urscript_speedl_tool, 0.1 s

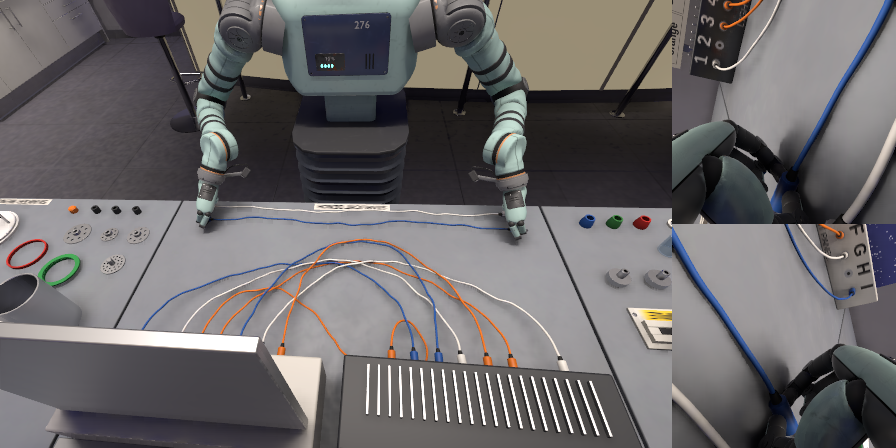R -383 635 578, -42 91 3, -8 -1 -100, 3, tips 15 28 90, 15 49 91, 6 37 54. L 397 635 503, 42 91 -6, 14 0 99, 3, tips 15 -27 90, 16 -49 91, 6 -37 54. Base. Camera 634, -4 75 65, 100 6 0

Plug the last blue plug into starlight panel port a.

speedl(in_tool([-0.021, 0.002, -0.047, -0.05, 0.01, -0.07]), a=5) # right
rq_move(255) # right
set_thumb([0.000, 0.012, 0.000]) # right
set_index([0.009, -0.010, 0.000]) # right
set_middle([0.000, 0.000, 0.000]) # right
speedl(in_tool([-0.014, -0.002, -0.048, 0.05, 0.00, 0.07]), a=5) # left
rq_move(255) # left
set_thumb([0.002, -0.011, -0.002]) # left
set_index([0.010, 0.011, -0.001]) # left
set_middle([0.000, 0.000, 0.000]) # left
set_base([0.000, 0.000, 0.00])
